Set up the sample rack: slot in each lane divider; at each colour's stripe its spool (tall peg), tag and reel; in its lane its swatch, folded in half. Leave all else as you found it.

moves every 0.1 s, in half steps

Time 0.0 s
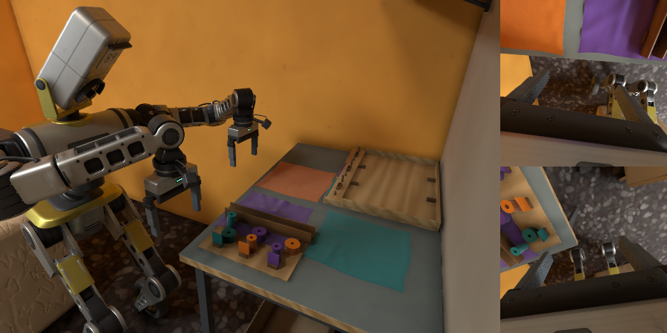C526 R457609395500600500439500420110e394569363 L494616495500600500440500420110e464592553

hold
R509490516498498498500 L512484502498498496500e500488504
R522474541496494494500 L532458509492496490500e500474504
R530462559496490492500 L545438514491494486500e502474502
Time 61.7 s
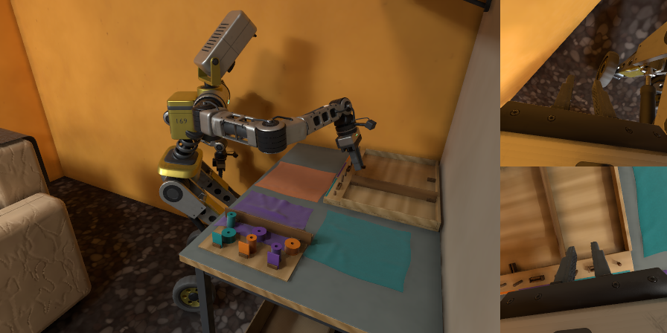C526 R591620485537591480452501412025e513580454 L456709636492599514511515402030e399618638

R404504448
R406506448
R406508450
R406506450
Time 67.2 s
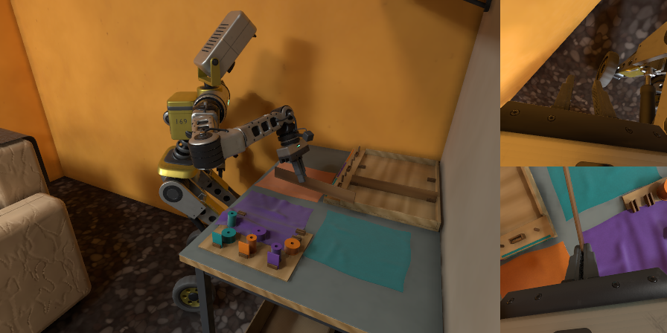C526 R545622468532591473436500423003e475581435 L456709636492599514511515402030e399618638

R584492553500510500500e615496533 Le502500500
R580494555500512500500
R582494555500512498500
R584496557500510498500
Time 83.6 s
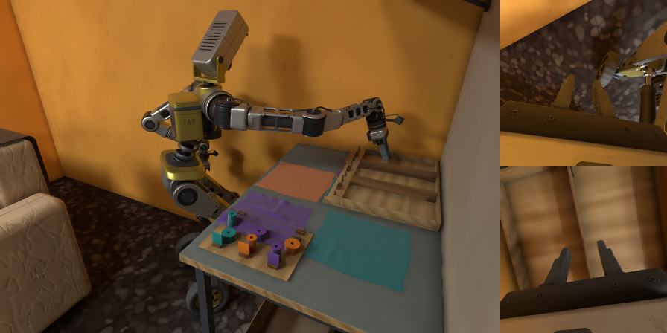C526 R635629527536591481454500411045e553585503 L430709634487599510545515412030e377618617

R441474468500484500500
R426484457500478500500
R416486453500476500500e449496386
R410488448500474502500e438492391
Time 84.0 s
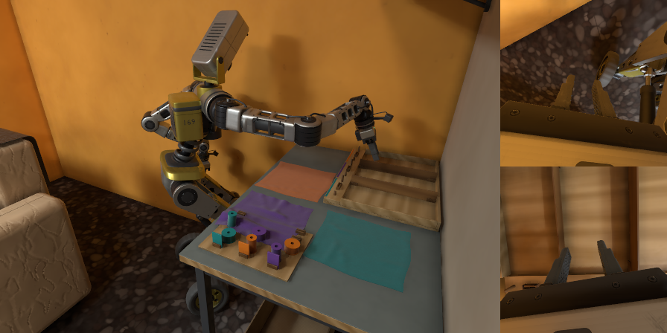C526 R619625517540591487468500405045e545585480 L431709634487599510545515412030e377618617

R408488448500472502500e430494399
R408490448500472502500e424492409
R408488450500472502500
R410486452500472500500
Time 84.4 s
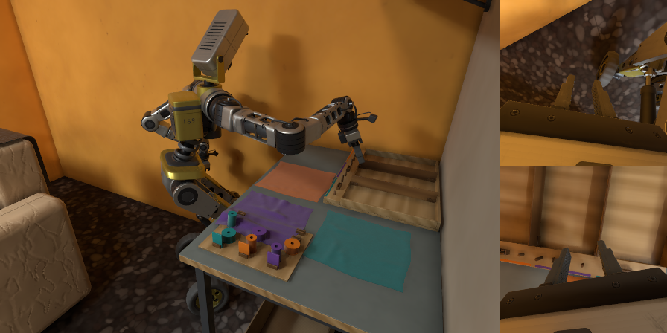C526 R600622507542591495489500401045e529583460 L430709634487599510545515412030e377617617

R410484454502472500500
R408484454502474502500
R408486452500474502500
R412490444500472500500e384488457
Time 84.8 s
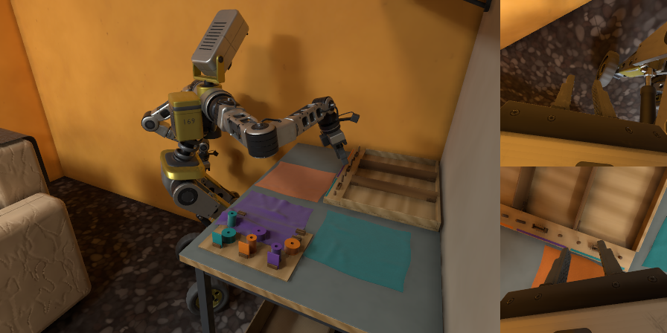C526 R580618496542591504508500400045e508579447 L430709634487599510545515412030e377617617

R419494435500474500500e375490465
R425498429502476500500e373492477
R427502429502476500500e374492489
R427508429500476500500e380498499
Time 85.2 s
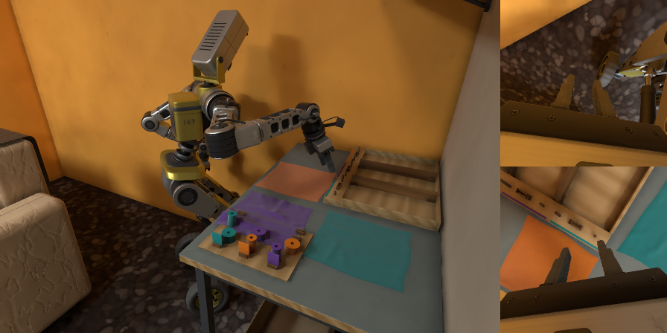C526 R564618481542590512526501404045e481577441 L430709634487599510545515412030e377617617

R425506431500476500500e388506509
R425506431500476500500
R425504429500478500500
R427502427500478500500
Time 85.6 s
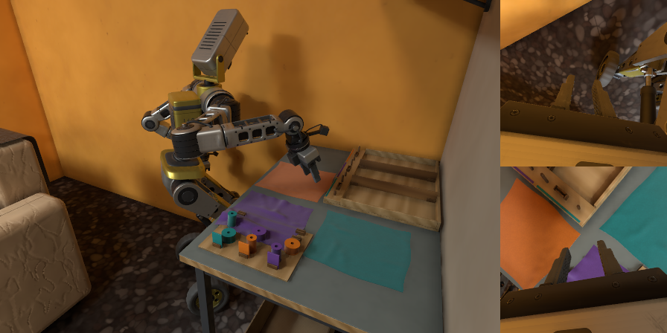C526 R548619466540590519542501409045e458579445 L430709634487599510545515412030e377617617

R427502427500476500500e429522527
R427502429500476500500e443526526
R427504429500476498500
R427504427500476498500
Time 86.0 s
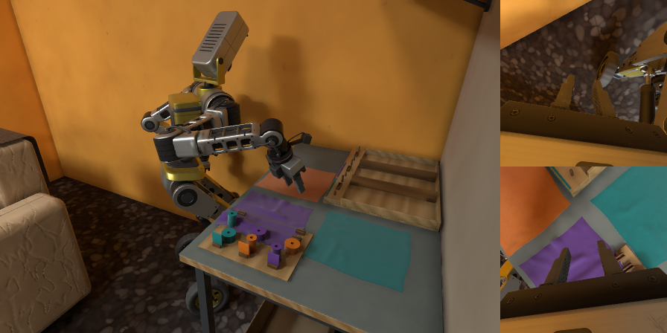C526 R532620450537589527557501418045e444584451 L430709634487599510545515412030e376618617

R427504425500476500500
R431508427500476500500e486518511
R441514432498478500500e498524504
R447520436498478502500e502516500
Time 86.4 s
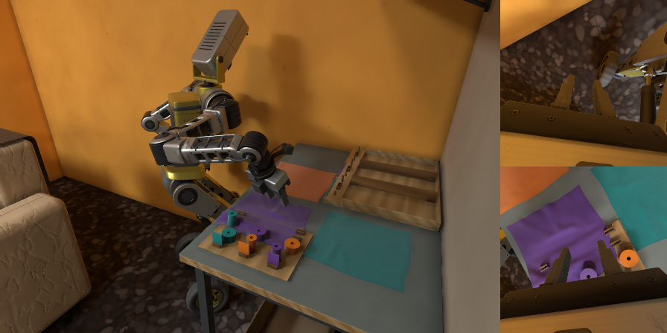C526 R518622435532589533570500429045e440588453 L430709634487599510545515412030e377617617

R448522438498478502500
R448520438500480500500
R446522440500480500500
R446522442498478502500
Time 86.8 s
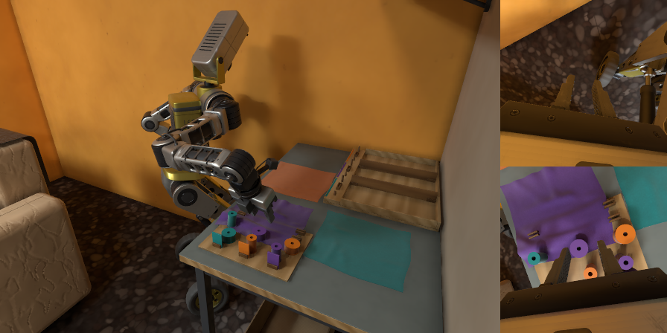C526 R507626422527589538581501441045e442589452 L430709634487599510545515412030e377618617

R446524442498478502500
R458520452498484500500e516484489
R479510473498492500500
hold
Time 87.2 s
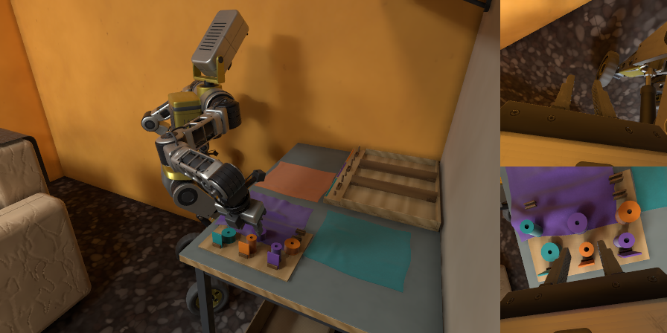C526 R500630414523589539586500449045e445586450 L430709634487599510545515412030e377617617

hold
R500500500
R500508502
R504524504
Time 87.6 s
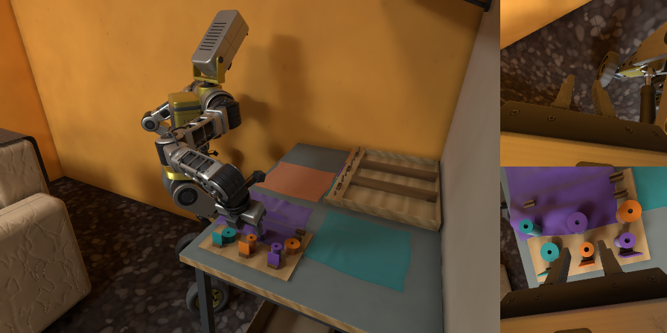C526 R500631414523589539586500449045e445586450 L430709634487599510545515412030e377618617

R506538506
R506546506
R504546508
R506544508
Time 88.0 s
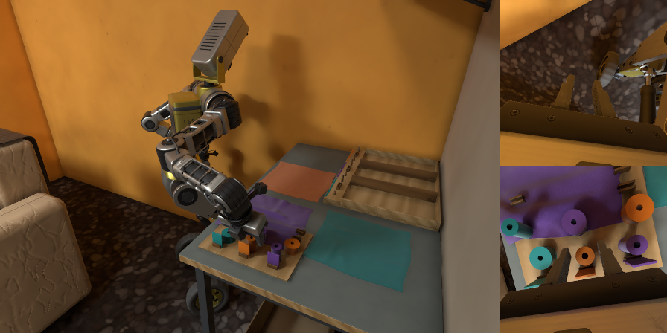C526 R501641415523589539586500449045e444591451 L430709634487599510545515412030e377617617

R506534506
R504518504
hold
hold
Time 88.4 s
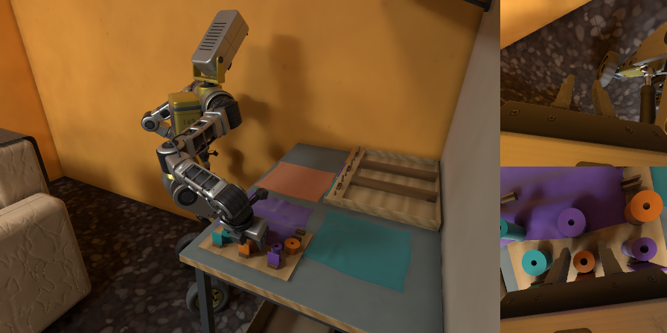C526 R502644416523589539586500449045e445593451 L430709634487599510545515412030e377617617

R500498500500500500494
hold
R500500500500500500494
hold
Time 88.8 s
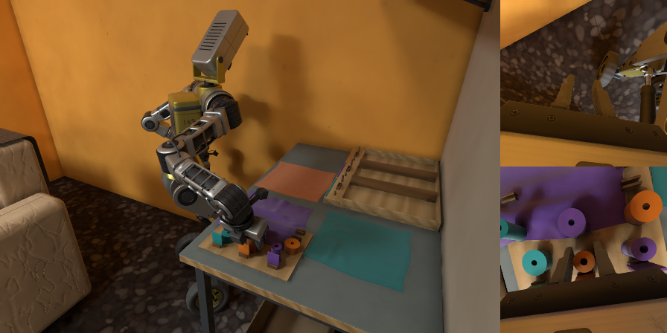C526 R502644416523589539586500449033e444593451 L430709634487599510545515412030e377617617

R500500500500500500494
hold
R500500500500500500494
hold
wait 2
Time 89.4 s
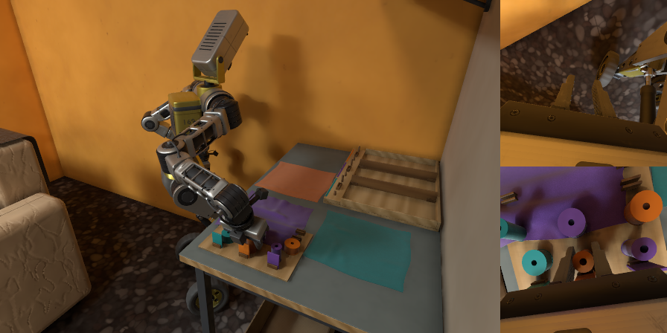C526 R502644416523589539586500449027e444593452 L430709634487599510545515412030e377617617

R498466500
R496434502
R498420502
R506426506
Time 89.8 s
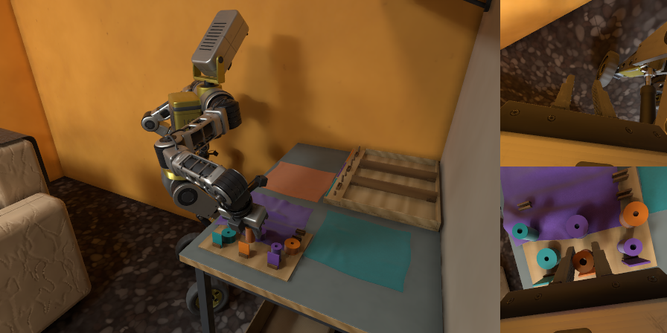C526 R501633416523589539586500449027e443588451 L430709634487599510545515412030e377617617

R533446531
R558468560
R573480575
R577482579
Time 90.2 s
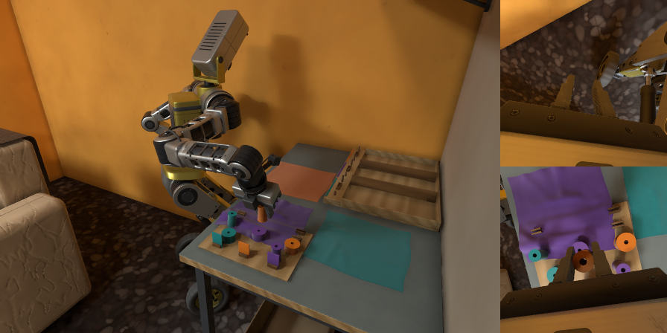C526 R511624427522590538586500449027e444586451 L430709634487599510545515412030e377617617

R577482579
R575484577
R573484577
R571486577
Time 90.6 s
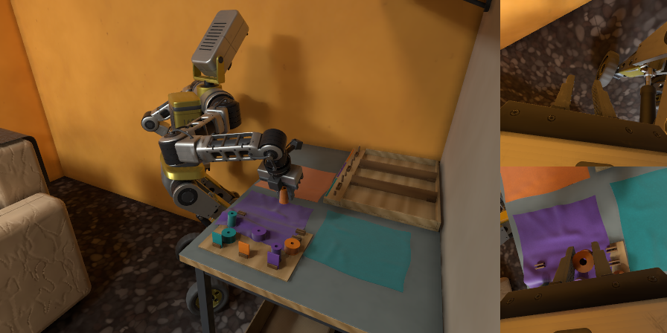C526 R528621444522589539586500449027e449585448 L430709634487599510545515412030e377617617

R569492579
R567498583
R563502585
R561502585
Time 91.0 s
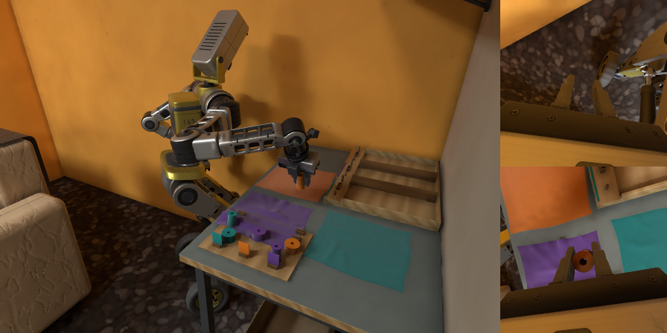C526 R542620462522589539586500449027e458583445 L430709634487599510545515412030e377617617

R559500584
R561498587500498498500e569498487
R563498583e577500489
R563500581e582496491
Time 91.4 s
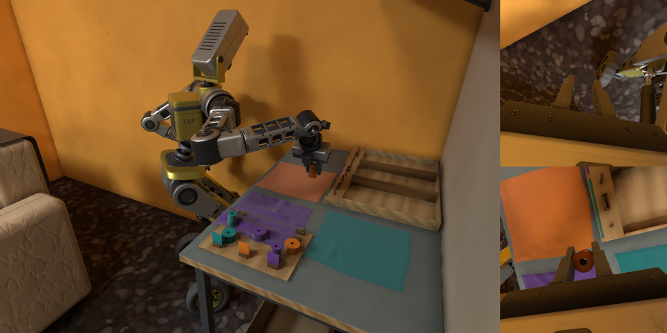C526 R555620480522589539587500450027e473582442 L430709634487599510545515412030e377617617

R563502579
R565502581
R565502581
R563500579500498500500
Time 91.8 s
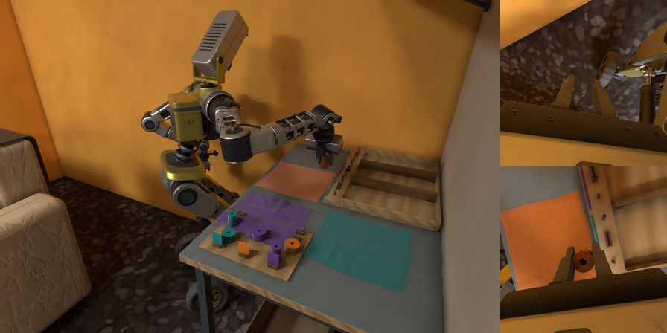C526 R569620498522589539587500450027e493580443 L430709634487599510545515412030e377618617

R561498579
R561498581
R561500583
R559500582
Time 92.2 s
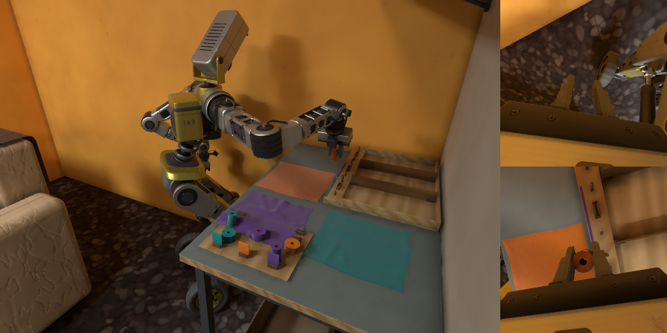C526 R582620515522590539587500451027e514580450 L430709634487599510545515412030e377618617

R559500582e582498549
R561500583e580492557 Le502498500
R563500583
R565500581500498498500
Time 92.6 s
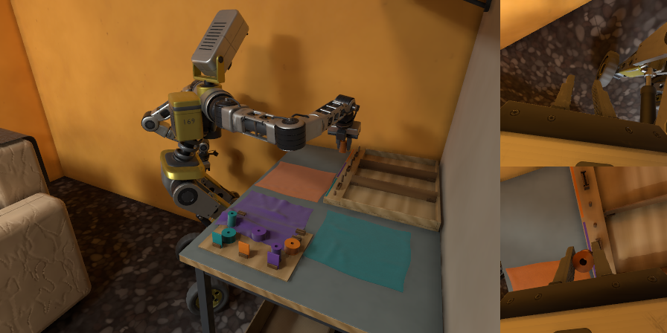C526 R595620533522590539587500451027e531580462 L430709634487599510545515412030e377617617

R563500581
R561500579
R563504579
R563508577e549496586 Le500502500
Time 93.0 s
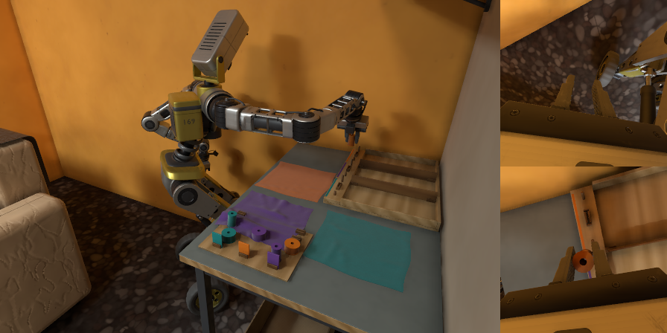C526 R608621551521589539588500452027e545580479 L430709634487599510545515412030e377617617

R553512568e539496580
R544514558e529502571
R540518552e523506567
R538520552e519506569
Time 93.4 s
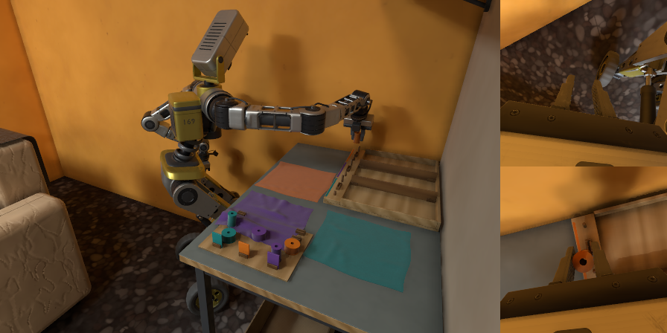C526 R618624565521589539588500452027e552580496 L430709634487599510545515412030e377617616

R536516551
R532514547
R521508529
hold
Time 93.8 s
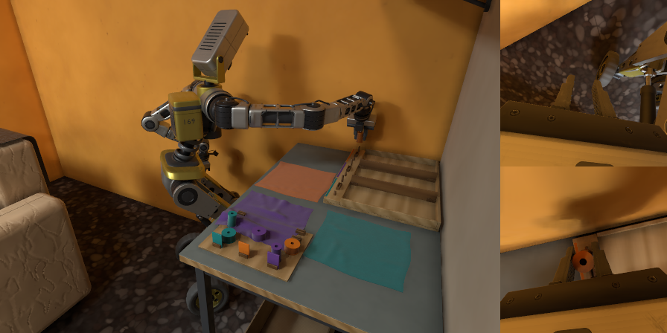C526 R624627574522589539588500452027e554581510 L430709634487599510545515412030e377617616

hold
hold
R504508506
R508516512
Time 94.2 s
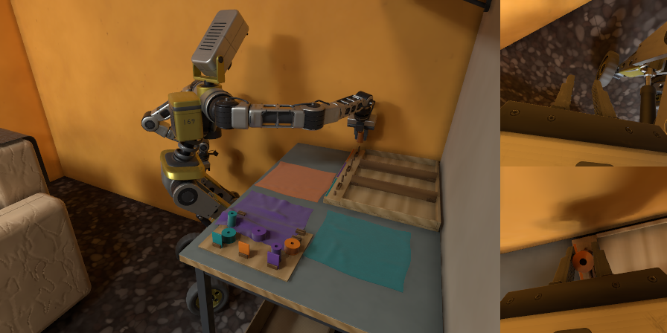C526 R625627574522589539587500452027e554582511 L430709634487599510545515412030e377617616

R507520514
R508518512
R506512508
hold
